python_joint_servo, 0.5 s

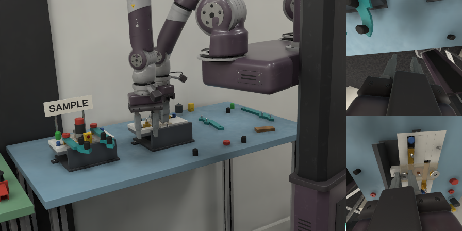R joints -31 58 25 68 0 29 -53, 458 50 89, 1 1 -100, 99 -11 1, 21. L joints 16 16 62 101 4 0 -50, 298 259 119, 1 0 -100, -51 -86 -1, 39. Torso joints 900. Base. Camera -671 1072 527, 70 -66 -27, -70 -71 -5
right.servo_j([-0.538, 1.011, 0.440, 1.179, 0.003, 0.500, -0.925])
right.gripper.move(0.021)
left.servo_j([0.281, 0.288, 1.077, 1.771, 0.068, -0.005, -0.881])
left.gripper.move(0.039)
torso.move(0.900)
base.move(0.000, 0.000, 0.000)

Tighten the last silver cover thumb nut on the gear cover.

right.servo_j([-0.535, 1.012, 0.443, 1.174, -0.001, 0.504, 0.208])
right.gripper.move(0.000)
left.servo_j([0.280, 0.287, 1.077, 1.772, 0.069, -0.005, -0.881])
